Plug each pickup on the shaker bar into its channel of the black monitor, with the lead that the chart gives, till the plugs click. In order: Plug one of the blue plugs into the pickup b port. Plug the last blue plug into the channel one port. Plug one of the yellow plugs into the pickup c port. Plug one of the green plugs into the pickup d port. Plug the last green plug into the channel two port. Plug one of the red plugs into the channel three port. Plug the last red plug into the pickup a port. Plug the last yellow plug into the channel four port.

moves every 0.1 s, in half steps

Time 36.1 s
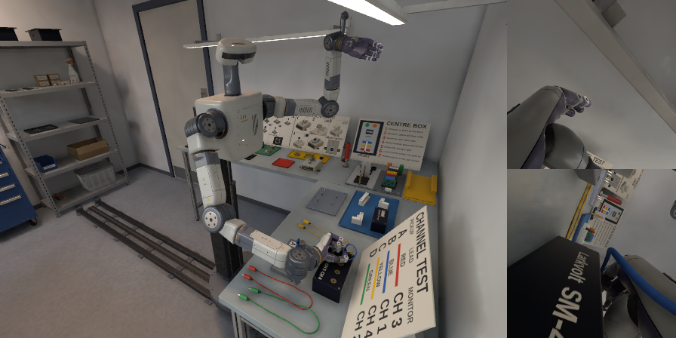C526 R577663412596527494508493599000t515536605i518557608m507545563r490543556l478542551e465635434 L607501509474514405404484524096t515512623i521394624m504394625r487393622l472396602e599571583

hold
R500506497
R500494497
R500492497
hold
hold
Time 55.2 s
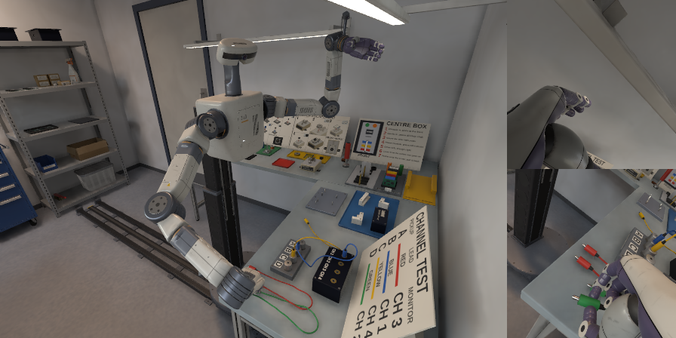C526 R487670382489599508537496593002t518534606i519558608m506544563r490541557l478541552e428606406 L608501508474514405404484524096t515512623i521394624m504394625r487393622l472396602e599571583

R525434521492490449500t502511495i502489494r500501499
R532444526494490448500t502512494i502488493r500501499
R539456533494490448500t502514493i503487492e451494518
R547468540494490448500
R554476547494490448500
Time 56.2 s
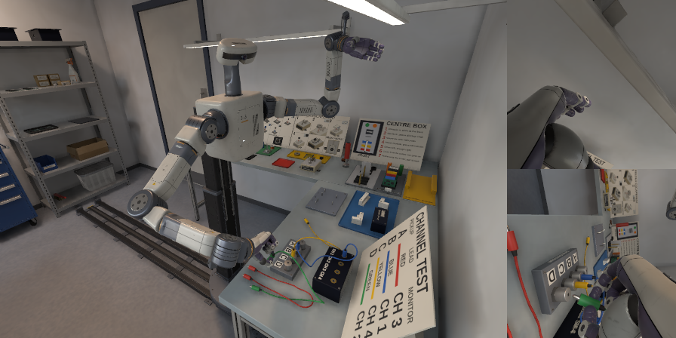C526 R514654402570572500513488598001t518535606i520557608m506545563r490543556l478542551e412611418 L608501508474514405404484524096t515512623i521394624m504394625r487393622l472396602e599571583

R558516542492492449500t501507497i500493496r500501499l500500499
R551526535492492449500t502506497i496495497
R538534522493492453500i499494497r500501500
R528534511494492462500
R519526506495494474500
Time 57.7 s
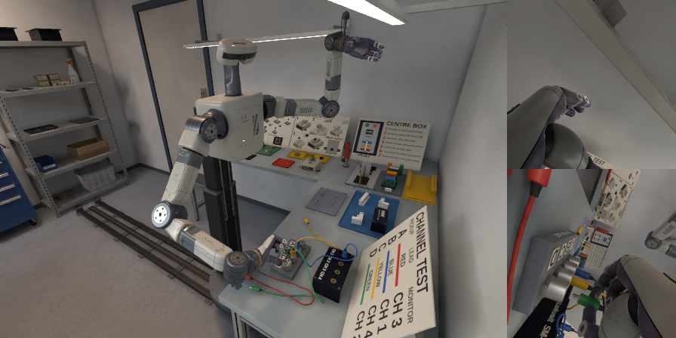C526 R528660409595533502500493600002t519534606i518557608m506545563r490544556l478542550e421629431 L608501508474514405404484524096t515512623i521394624m504394625r487393622l472396602e599571583

hold
hold
hold
R501506502497500500500
R503512500494500499500
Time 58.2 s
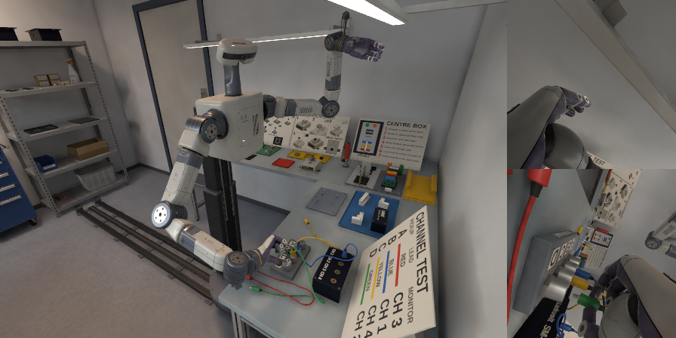C526 R528660409595533502500494600002t519534606i518557608m506545563r490544556l478542550e421629431 L608501508474514405404484524096t515512623i521394624m504394625r487393622l472396602e599571583

R501514502e508508507
R500512500
R498512501
R497510500
R497508500
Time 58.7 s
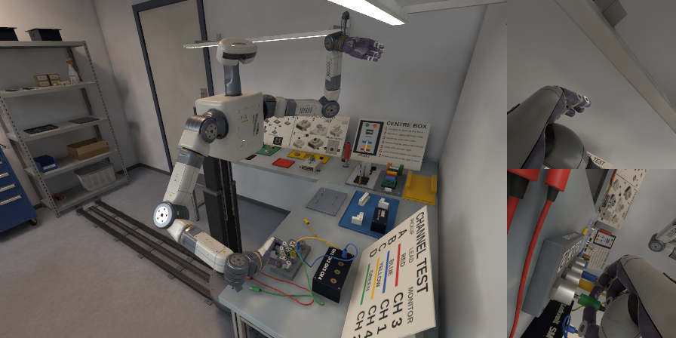C526 R528663410595532502500496600002t518534606i518558608m506545563r490544556l478542550e422630432 L608501509474514405404484524096t515512623i521394624m504394625r487393622l472396602e599571583

Rt501507497i502493496l500500501
R500506500t501509496i502491495
Rt501510495i502490494
Rt502511495i502489494
Rt502513494i502488493l501500500
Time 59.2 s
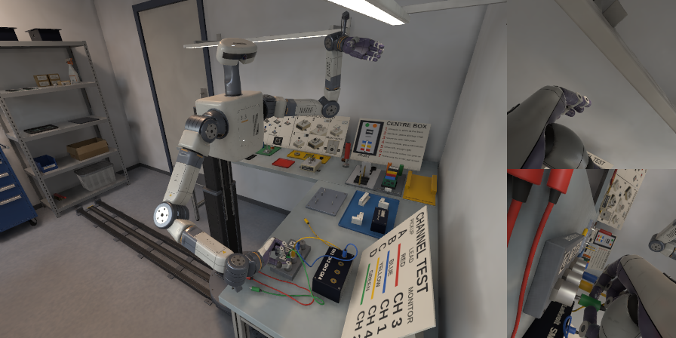C526 R528663410595532502500496600001t518535606i519557608m506545563r490544556l478542551e422630432 L608501509474514405404484524096t515512623i521394624m504394625r487393622l472396602e599571583

R499508498t503519489i503482488
R499514498t503519488i503481487
R500518497t504520488i504480487
R500522497
R498524497
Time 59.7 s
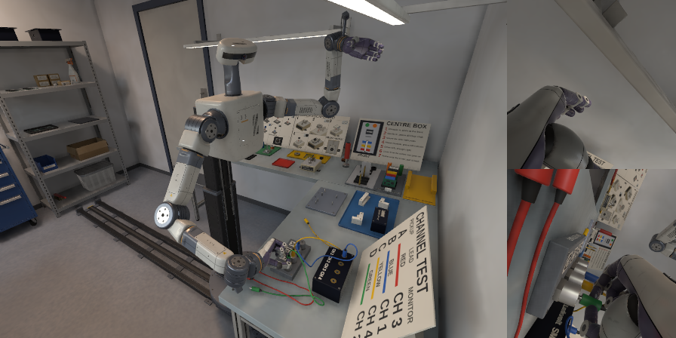C526 R528664410595532502500496600000t517536605i518558607m506545563r490544556l478542551e423630432 L608501509474514405404484524096t515512623i521394624m504394625r487393622l472396602e599571583

R498526497
R500524497
R500524497
R500524497
hold
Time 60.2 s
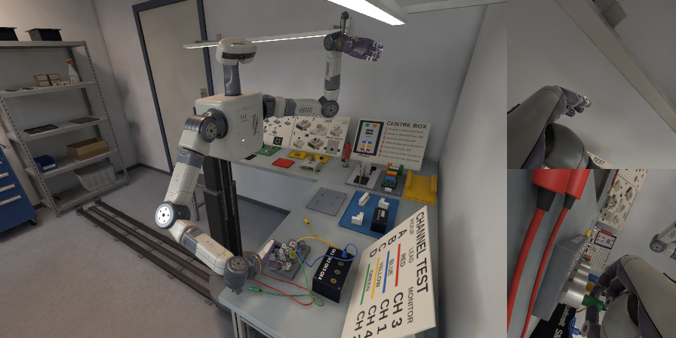C526 R527666409595532502500496600000t515536605i518558607m506545563r490544556l478542551e423631432 L607501509474514405404484524096t515512623i521394624m504394625r487393622l472396602e599571583

hold
hold
R500506497
R502492499
R502492499
R502494499t503520488
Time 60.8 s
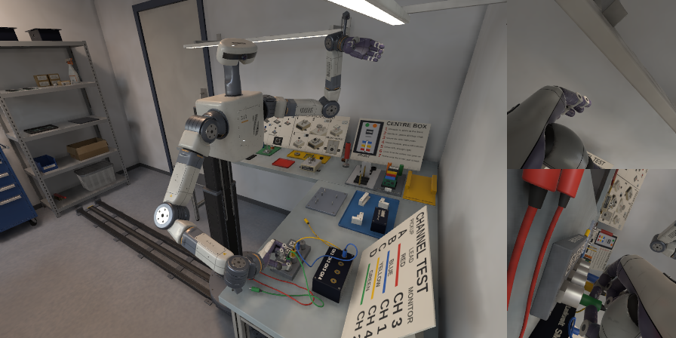C526 R528665409594533502500496600000t517536605i518557608m506545563r490544556l478542551e422630432 L608501508474514405404484524096t515512623i521394624m504394625r487393622l472396602e599571583

Rt502518489i504482488
Rt503520488i505480487
hold
Rt501511494i502489494
R500498500t499500500i500499500
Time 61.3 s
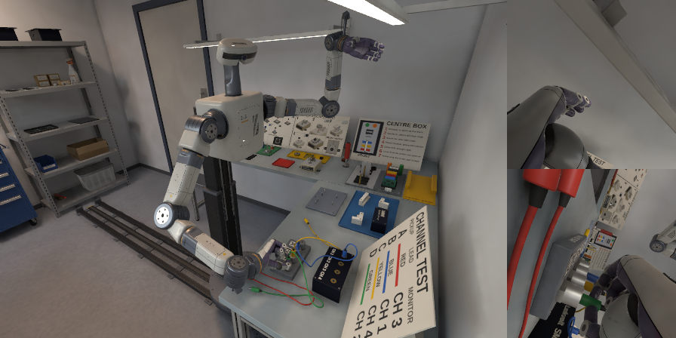C526 R528665409595532502500496600001t517535606i518558608m506545563r490544556l478542551e422630432 L608501508474514405404484524096t515512623i521394624m504394625r487393622l472396602e599571583

Rt500498500i500502500
R499500498t500496500i500504499
R497500500t500493500i499507499m500499503r500499502l500499501
R494502499t500493501i499507500m500499506r500497506l500500503
R486500501t500497500i499504500m500500506r500499504l500499504
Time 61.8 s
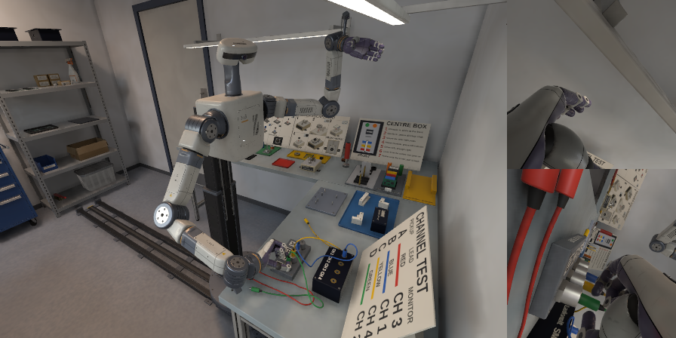C526 R527665409595532502500496600013t517527606i517566608m506544567r490541560l478541553e422630432 L608501508474514405404484524096t515512623i521394624m504394625r487393622l472396602e599571583

R470496500m500500506r500498506l501498506
R454480499502502513500i500499500m500500506r500499505
R442460498505506531500t500501500r500498503l500500502
R443450497509510546500r500500502l500500502e433434467
R449456498511510552500
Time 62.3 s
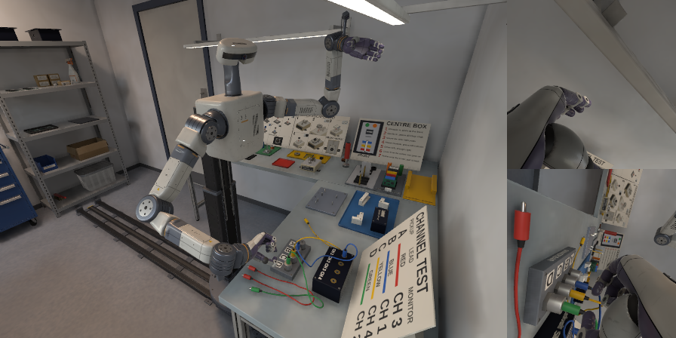C526 R516659409588548499505493600012t517528606i517566608m506544574r490540565l478540558e410621429 L608501508474514405404484524096t515512623i521394624m504394625r487393622l472396602e599571583

R455470493512510556500
R458484491512512556500
R459496488510512557500
R462500488512512556500
R462504488512512556500
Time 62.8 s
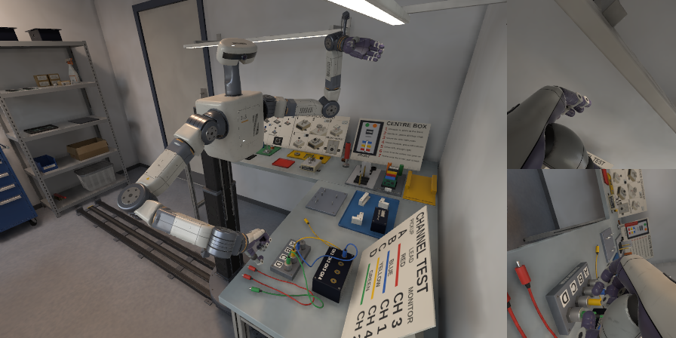C526 R503656407552586499520489597012t517528606i517566608m506544574r490540566l479539559e405604417 L608501508474514405404484524096t515512623i521394624m504394625r487393622l472396602e599571583

R463510487512512556500
R463516487510510557500
R466520488510510557500
R469528488510512557500
R472540489512512556500
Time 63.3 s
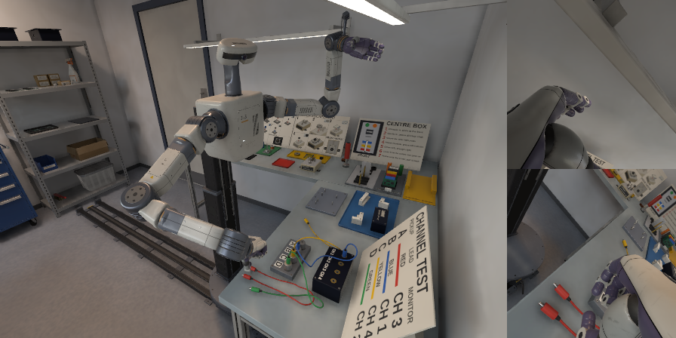C526 R493662404506600505535493594012t517528606i517566608m506544574r490540566l479539559e412599409 L608501508474514405404484524096t515512623i521394624m504394625r487393622l472396602e599571583

R478552491510512554500
R485560493508510548500
R492554496507508540500
R494542499505504526500
R497524500501502514500
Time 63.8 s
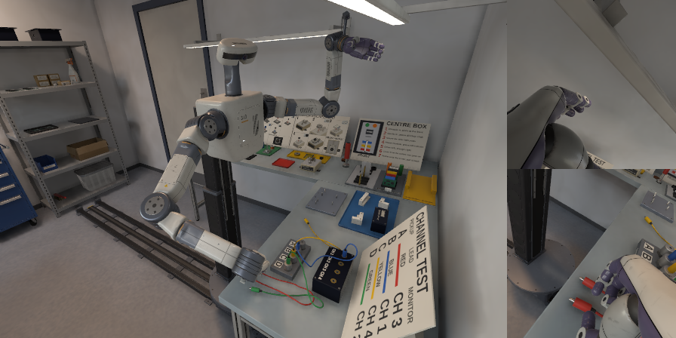C526 R489674403475596513542499591011t517528606i517566608m506544574r490540566l479539559e425608409 L608501508474514405404484524096t515512623i521394624m504394625r487393622l472396602e599571583

hold
hold
R500500500500500500500
R500500500
hold
R500506500
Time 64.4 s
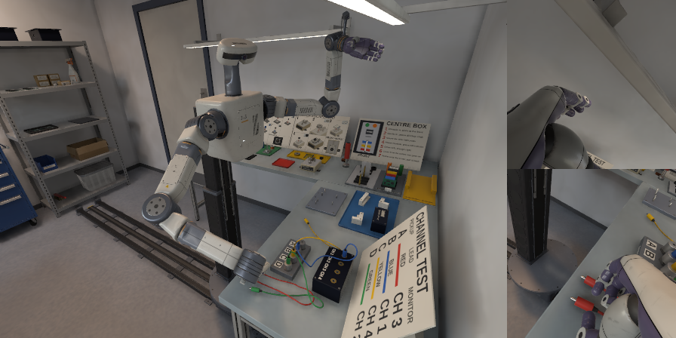C526 R488675403472595513543500590011t517528606i517566608m506544574r490540566l479539559e426609409 L608501508474514405404484524096t515512623i521394624m504394625r487393622l472396602e599571583

R498514501
R498524501
R499530498503500500500
R497530492503496500500
R493526488500494500500
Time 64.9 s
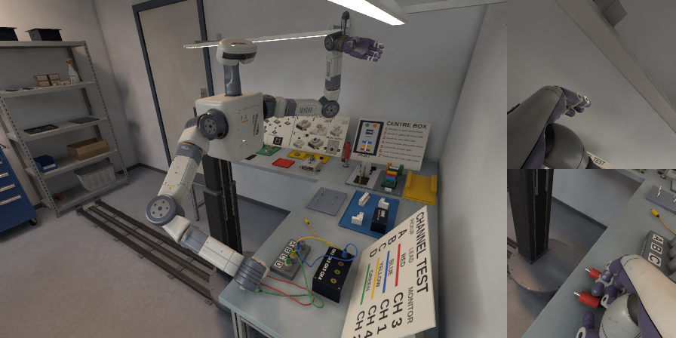C526 R488681402472595514541499591012t517528606i517566608m506544574r490540566l479539559e428611410 L608501508474514405404484524096t515512623i521394624m504394625r487393622l472396602e599571583

R495518486500492500500
R496512491500494500500
R498506494
Rt500499501
hold
hold
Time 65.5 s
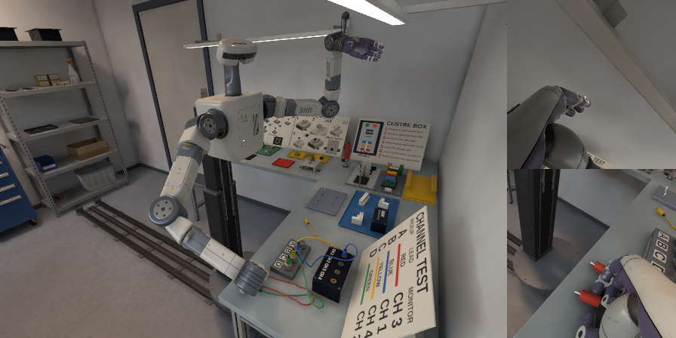C526 R487683401471595513538499592010t518529606i517566608m506544574r490540566l479539559e430612409 L608501509474514405404484524096t515512623i521394624m504394625r487393622l472396602e599571583

hold
Rt500503501i501495500
R498504501
R500504503t500503501
R501504504500500500500t499503500i500495500
